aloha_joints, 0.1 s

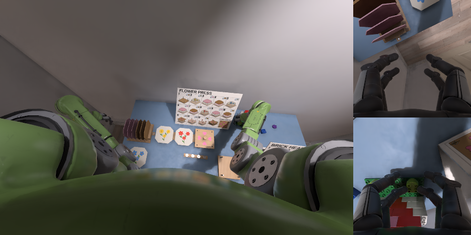R joints 32 20 8 55 149 100 52, 477 -447 814, 0 0 -100, 42 91 0, 49, tips 18 -33 147, 18 32 147, -18 19 143, -18 -18 143. L joints 53 -28 64 75 58 -146 -21, 291 473 991, -1 0 -100, -89 45 0, 58, tips 19 37 146, 18 -37 147, -18 -37 147, -18 37 146. Torso joints 842. Base. Camera 92 7 1666, 41 4 -91, 11 -99 0
[0.918, -0.486, 1.123, 1.306, 1.013, -2.540, -0.368, 0.46, 0.019, 0.037, 0.146, 0.018, -0.037, 0.147, -0.018, -0.037, 0.147, -0.018, 0.037, 0.146, 0.561, 0.350, 0.142, 0.956, 2.605, 1.739, 0.913, 0.39, 0.018, -0.033, 0.147, 0.018, 0.032, 0.147, -0.018, 0.019, 0.143, -0.018, -0.018, 0.143, 0.842, 0.000, 0.000, 0.000]

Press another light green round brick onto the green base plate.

[0.918, -0.488, 1.124, 1.307, 1.013, -2.541, -0.368, 0.46, 0.019, 0.037, 0.146, 0.018, -0.037, 0.147, -0.018, -0.037, 0.147, -0.018, 0.037, 0.146, 0.561, 0.359, 0.140, 0.944, 2.603, 1.743, 0.910, 0.44, 0.018, -0.037, 0.147, 0.018, 0.036, 0.147, -0.018, 0.023, 0.144, -0.018, -0.022, 0.144, 0.842, 0.000, 0.000, 0.000]
